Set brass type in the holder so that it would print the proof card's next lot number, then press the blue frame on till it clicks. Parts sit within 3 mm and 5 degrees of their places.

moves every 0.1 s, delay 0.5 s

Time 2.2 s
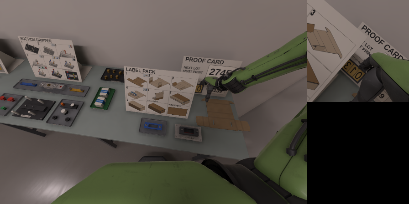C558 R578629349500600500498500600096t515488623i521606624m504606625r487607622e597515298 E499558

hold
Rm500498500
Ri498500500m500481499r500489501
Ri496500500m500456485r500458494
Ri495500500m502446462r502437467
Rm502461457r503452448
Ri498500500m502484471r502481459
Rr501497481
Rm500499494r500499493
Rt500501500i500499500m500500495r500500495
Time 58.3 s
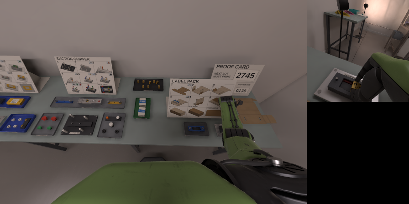C558 R631683312534594499498499400013t516526624i515563626m507544563r490543556e587614276 E499558

R531473499494483505500i500499500m500500502
R528472499494483505500
R526471500494483505500
R524471501493484505500m500501501
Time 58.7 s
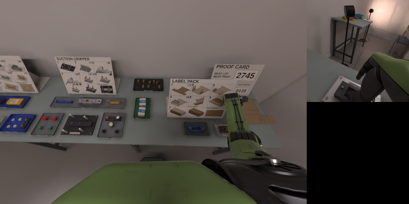C558 R638673311534594499509496400019t515523624i515571625m506543571r490540563e592613272 E499558

R522471502493484505500
R521471503493484505500m500500501
R518470503493484505500
R516470504492484505500
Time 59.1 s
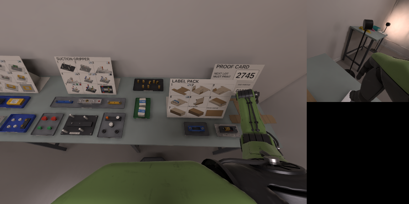C558 R653660311525597498537489408019t516523624i515571625m506543573r490540566e602606268 E499558

R515470505492484506500
R513470506492484506500
R511469507492484506500
R510469507493484506500
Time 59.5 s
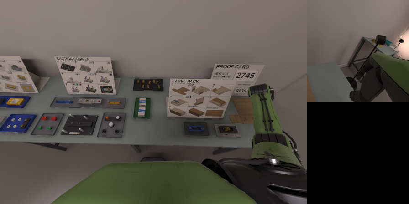C558 R662648312519598493559484421019t516523624i515570625m506543574r490540566e608600267 E499558

R508469508493484506500
R506470509493484506500
R504471510494484506500
R503473510495485506500
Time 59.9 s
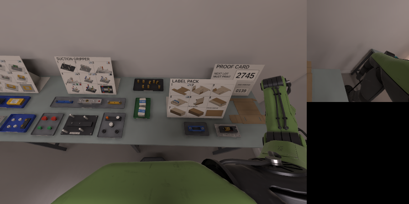C558 R667637313513598487575482437019t516523624i515570625m506543574r490540566e612595268 E499558

R502479509496489505500
R501486506498492503500
R500493503499496502500
R500497501
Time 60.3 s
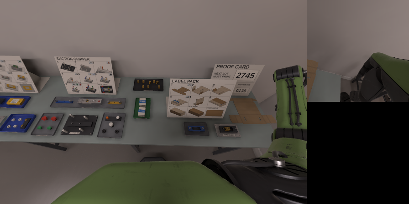C558 R671624316508597479589484459019t516523624i515570625m506543574r490540566e615589269 E499558

R499499500500500500500
R499500500
hold
R500500500
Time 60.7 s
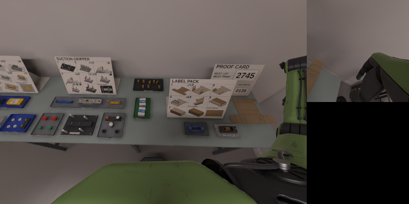C558 R672614320505596474596488476019t516523624i515570625m506543574r490540566e616586271 E499558

B500500505
B500500513
B501500524
B501500533
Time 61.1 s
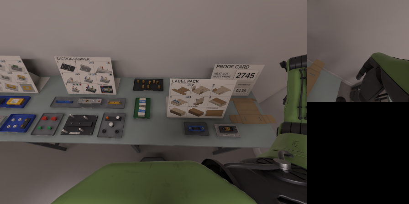C558 R671614320505596474597489477019t516523624i515570625m506543574r490540566e616585272 E499558

R498500502 B502500542
B502500550
B502500557
R499499501500499500500 B502500564
B503500570
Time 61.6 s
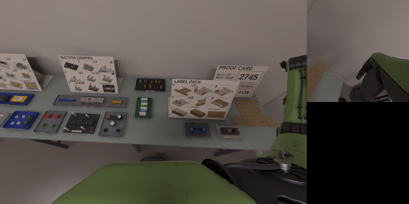C558 R672614320505596474597489477019t516523624i515570625m506543574r490540566e615585274 E499558

B503500575
R498500501 B503500578
B503500581
B503500583
